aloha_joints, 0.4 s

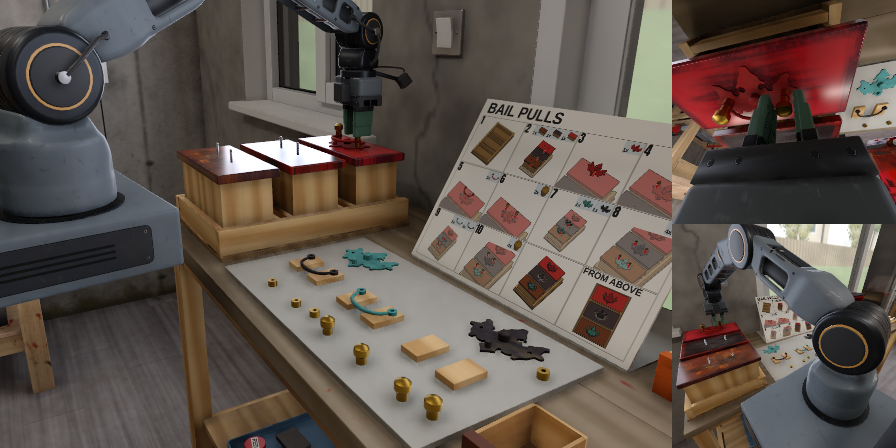R joints -11 54 59 0 66 -162, 647 113 188, 0 0 -100, -13 -99 0, 23. Torso joints 581. Base. Camera -81 -795 376, 56 76 -32, 80 -60 0
[-0.189, 0.951, 1.033, 0.002, 1.160, -2.826, 0.25, 0.581, 0.000, 0.000, 0.000]

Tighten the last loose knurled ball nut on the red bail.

[-0.189, 0.952, 1.031, 0.002, 1.161, -2.949, 0.00, 0.581, 0.000, 0.000, 0.000]
